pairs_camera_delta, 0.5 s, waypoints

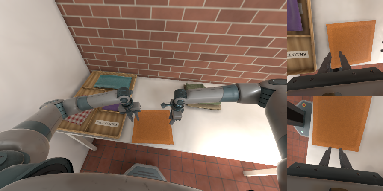R 196 179 740, 0 66 75, 5 -75 66, 32. L -61 170 743, 18 66 73, 98 -13 -12, 33. Base. Head 8 50. Camera 1578, 0 -64 -77

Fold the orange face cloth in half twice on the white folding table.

R: position x=+2 y=-30 z=+34 rotation rx=-0.2 ry=-0.3 rz=-0.4 | L: position x=+4 y=-34 z=+35 rotation rx=+6.2 ry=+19.3 rz=+29.0 | base forward=+0 left=+0 turn_left=+0.0
